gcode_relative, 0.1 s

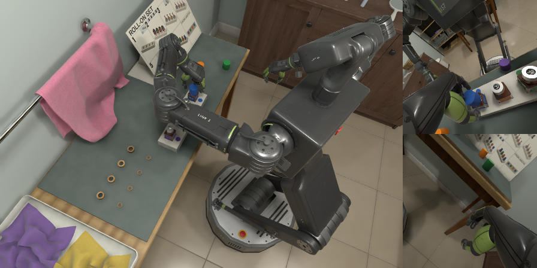R 318 -382 717, 0 0 -100, 87 49 0, 33, tips 15 23 124, 23 71 125, 6 71 125, -10 41 66, -21 39 60. L 465 53 888, 0 2 -100, 87 48 1, 35, tips 15 -12 124, 15 -81 125, 6 -44 74, -10 -41 66, -21 -40 59. Base. Camera -45 611 1836, 31 -39 -87, -71 -70 6

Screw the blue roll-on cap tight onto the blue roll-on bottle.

T2 G91 G1 X-0.2 Y-0.2 Z-0.4 A0.2 B0.2 C10.0 S35.6
